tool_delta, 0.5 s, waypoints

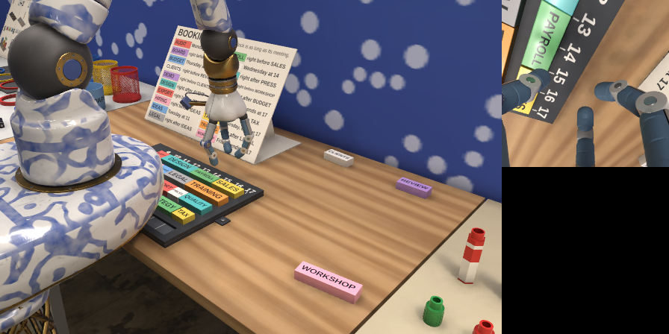R -43 441 975, 7 100 7, 70 -10 71, 40, tips 0 -47 147, 16 10 146, -16 9 147. Base. Camera 514, 0 44 90, 100 -1 0

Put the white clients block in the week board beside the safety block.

R398608510498500502500t500500500i499500500m500500500 B500500500
